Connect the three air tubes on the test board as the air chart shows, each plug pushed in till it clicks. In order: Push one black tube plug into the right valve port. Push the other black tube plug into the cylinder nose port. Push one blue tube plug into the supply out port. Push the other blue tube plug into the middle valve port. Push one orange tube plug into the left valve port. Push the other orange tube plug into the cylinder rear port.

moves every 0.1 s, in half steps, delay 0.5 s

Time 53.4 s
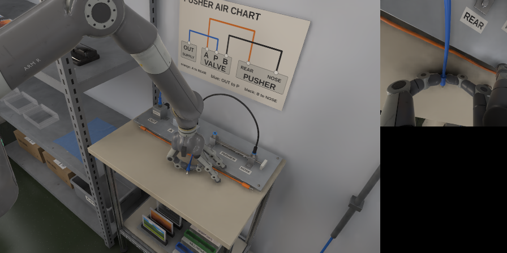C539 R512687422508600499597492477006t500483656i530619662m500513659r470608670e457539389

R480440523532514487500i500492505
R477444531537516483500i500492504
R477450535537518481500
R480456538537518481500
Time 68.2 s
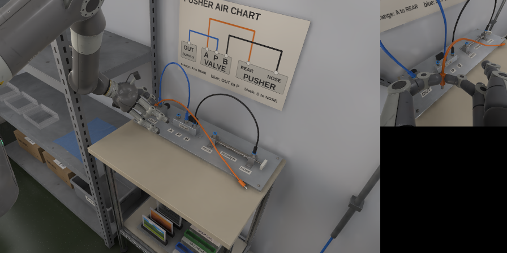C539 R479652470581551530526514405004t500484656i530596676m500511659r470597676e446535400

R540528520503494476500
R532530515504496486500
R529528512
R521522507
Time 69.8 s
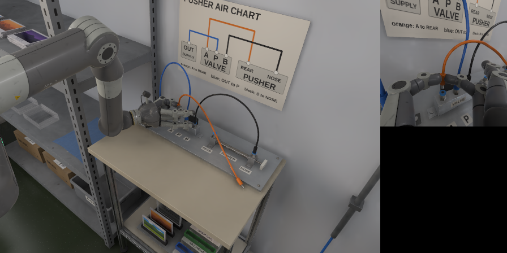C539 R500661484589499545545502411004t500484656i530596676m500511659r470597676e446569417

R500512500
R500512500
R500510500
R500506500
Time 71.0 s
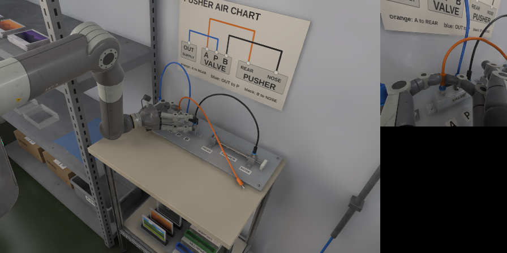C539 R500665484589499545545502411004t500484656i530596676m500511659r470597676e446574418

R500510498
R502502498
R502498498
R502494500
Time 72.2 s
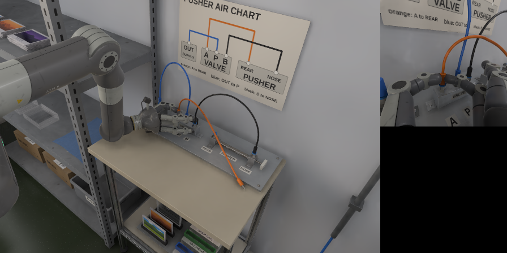C539 R500667483589499545545502411004t500484656i530596676m500511659r470597676e446575418

Rt500496500m500503500
Rt500493501i500511494m500509500r500510494
Rt500493501i500517491m500510500r500516490
Rt500497501i500517490m500506500r500520487
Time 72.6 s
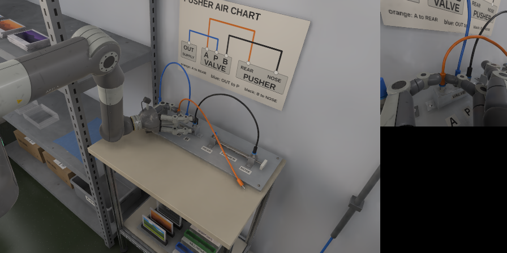C539 R500667483589499545545502411007t500482657i530596676m500513660r470597676e446576418

R498500498t500500501i500516489r500516489
R491498495i500511491r500512491
R483494491i500509492
R472490482498500502500i500504496r500504497
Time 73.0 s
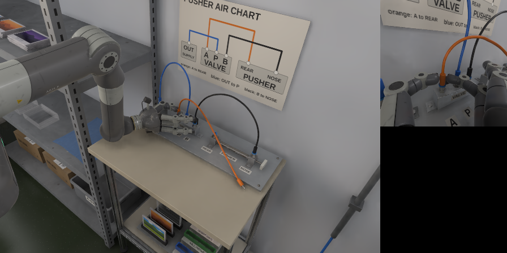C539 R500667483589499545545502411017t500477657i530601673m500518660r470602673e446576418

R466484473493500503500
R472480459485498506500i500505496
R483476447476498511500i500505496r500502498e512424471
R501472437469496516500i500505496e514404458
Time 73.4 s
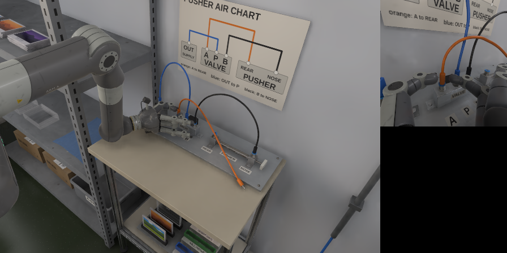C539 R499667483589499545545502411023t500476658i530620661m500522660r470622660e446575418

R512472431463494519500
R519474426459492520500
R519476426461490521500i500502498
R518478430463490521500i500502498
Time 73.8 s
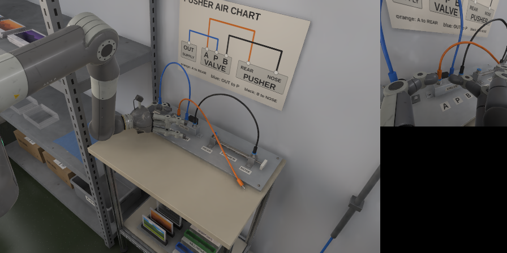C539 R493663476588506546547496412023t500476658i530621661m500522660r470623659e445567416

R518480432463488521500
R519482436465486519500
R521486438469486518500i500503497
R525488441469486518500
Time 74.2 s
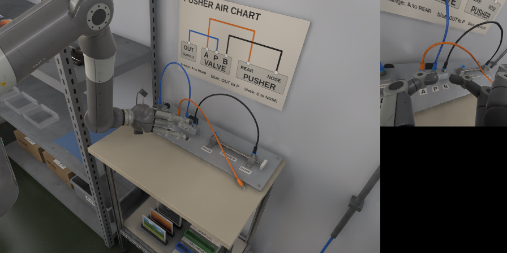C539 R495657458582534545554477419023t500476658i530623659m500522660r470623659e447539402

R525490443469484518500
R524492445471482518500
R526494445473480520500
R528496446473478520500
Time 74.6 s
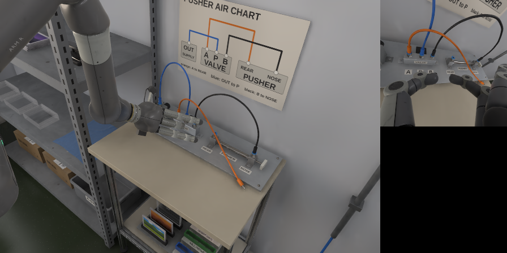C539 R499654444572556541566465433023t500476658i530623659m500522660r470623659e444521388

R528498446473478520500
R530500448473478520500
R532502448473476520500
R534506446473474520500
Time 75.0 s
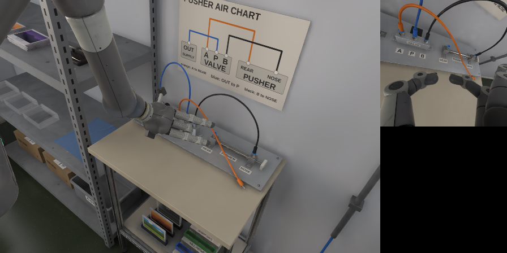C539 R505653431558573536578462451023t500476658i530622659m500522660r470623659e440511377

R536508447475472521500
R538510449474472523500
R538514449474470523500
R541518451476468523500
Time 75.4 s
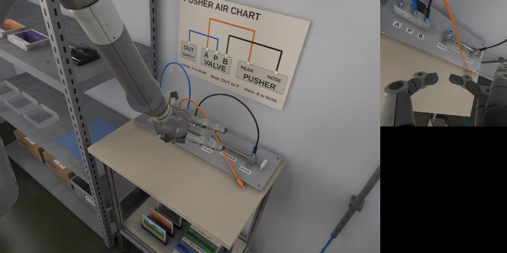C539 R510653421543585529589465471023t500476658i530622659m500522660r470623659e440509371

R544520450476468525500
R546522450478466525500
R547526454480466523500
R547532456482466524500
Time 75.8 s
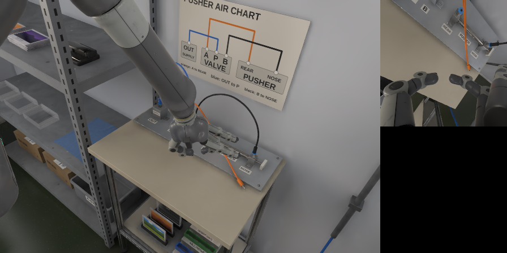C539 R519656408521596517598478502023t500476658i530622659m500522660r470623659e449514364

R545536458485466522500
R535540467487474518500
R524542477490482513500
R514544490495488505500
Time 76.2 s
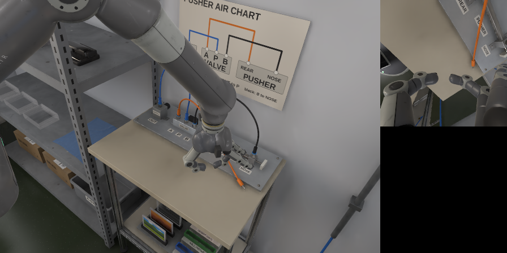C539 R529661396500600504595499530023t500476658i530622659m500522660r470623659e461527362

R508542499498496502500
R504536503498500500500
R502530502
R502520502
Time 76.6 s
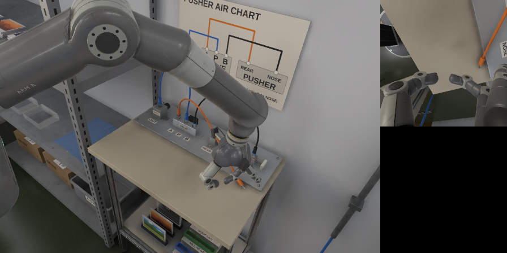C539 R536668389486599493587515547023t500476658i530622659m500522660r470623659e469540363

R502512502
hold
Ri500502498
Ri500503497
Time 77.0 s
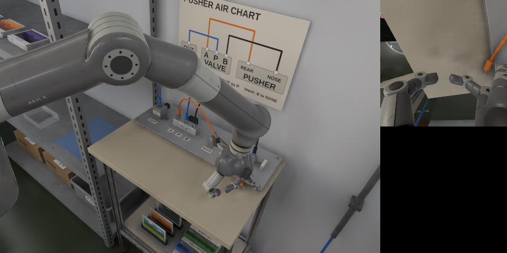C539 R537678389485598491585518550023t500476658i530622659m500522660r470623659e474551366

hold
R498502500
R492502497i500504496
R487500492
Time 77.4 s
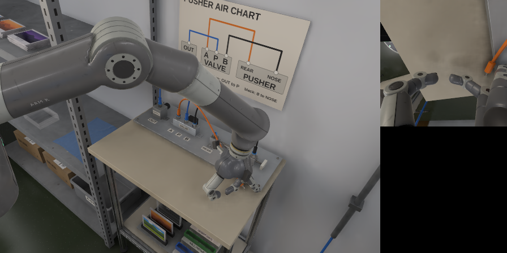C539 R538679389485598491585517550023t500476658i530622659m500522660r470623659e474553366

R480504487i500504496
R474508484
R472510484i500504496
R472508484i500501498
R468504481i500502497
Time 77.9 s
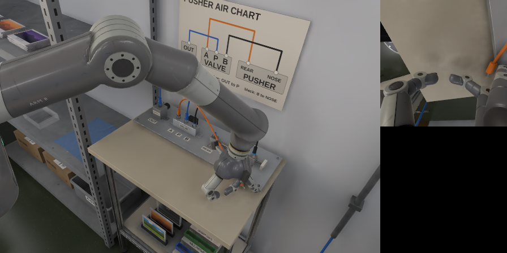C539 R536679388485599491585517550023t500476658i530623658m500522660r470623659e474551365

R466500481i500498501
R466498483i500503496
R466500485i500503497
R466500485i500504497
